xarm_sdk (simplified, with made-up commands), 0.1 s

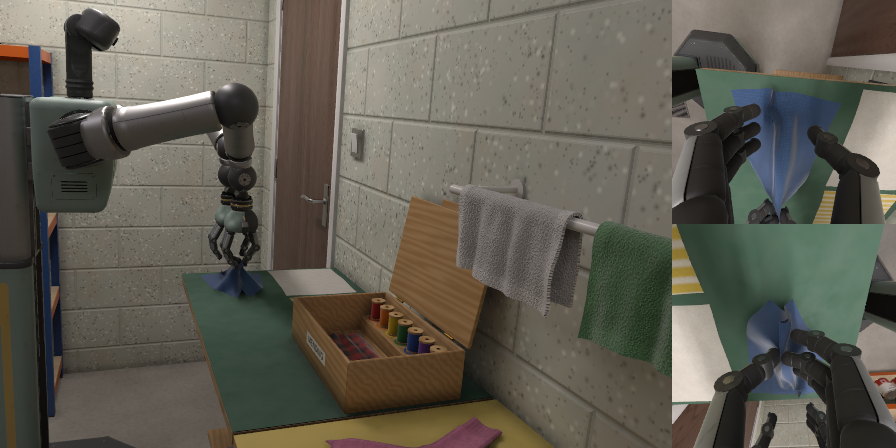R 459 -71 93, 1 4 -100, -100 -2 -1, 0, tips 0 -11 145, 23 16 147, 0 4 139, -23 17 147. L 454 82 79, 1 -1 -100, 100 3 1, 54, tips 0 37 145, 23 -35 146, 0 -35 147, -23 -35 147. Base. Camera 195 -1622 527, 32 93 -20, 95 -32 6
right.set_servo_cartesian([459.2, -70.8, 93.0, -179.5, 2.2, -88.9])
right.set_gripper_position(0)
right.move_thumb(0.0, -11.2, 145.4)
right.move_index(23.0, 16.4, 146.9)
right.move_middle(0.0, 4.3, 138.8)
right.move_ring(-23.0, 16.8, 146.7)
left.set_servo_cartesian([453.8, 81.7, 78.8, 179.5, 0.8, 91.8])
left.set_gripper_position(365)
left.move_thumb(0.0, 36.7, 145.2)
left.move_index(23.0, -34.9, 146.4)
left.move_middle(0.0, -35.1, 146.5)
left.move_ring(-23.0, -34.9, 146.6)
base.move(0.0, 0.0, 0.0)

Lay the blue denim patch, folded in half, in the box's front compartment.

right.set_servo_cartesian([458.5, -69.5, 98.2, -179.5, 2.2, -88.9])
right.move_thumb(0.0, -6.3, 143.7)
right.move_index(23.0, 16.1, 146.9)
right.move_middle(0.0, -1.6, 136.2)
right.move_ring(-23.0, 17.2, 146.5)
left.set_servo_cartesian([453.8, 74.7, 68.0, 179.6, 1.3, 91.8])
left.set_gripper_position(320)
left.move_thumb(0.0, 31.7, 144.2)
left.move_index(23.0, -32.6, 146.4)
left.move_middle(0.0, -32.8, 146.5)
left.move_ring(-23.0, -32.6, 146.5)
base.move(0.0, 0.1, 0.0)
